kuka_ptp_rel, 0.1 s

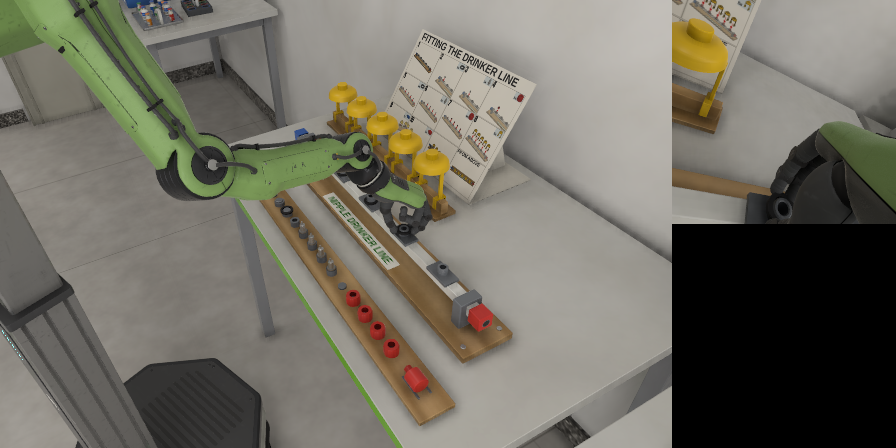R joints 4 27 71 -49 48, 470 -437 93, 0 0 -100, 72 -69 0, 22, tips 15 28 124, 24 64 125, 7 66 126, -10 43 56. Torso joints 937. Base. Camera -214 -915 786, 55 54 -63, 66 -75 -7

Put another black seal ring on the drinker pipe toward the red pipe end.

PTP_REL {A1 0.20, A2 -0.11, A3 -0.81, A4 0.72, A5 -0.34}
GRIP(7.2)
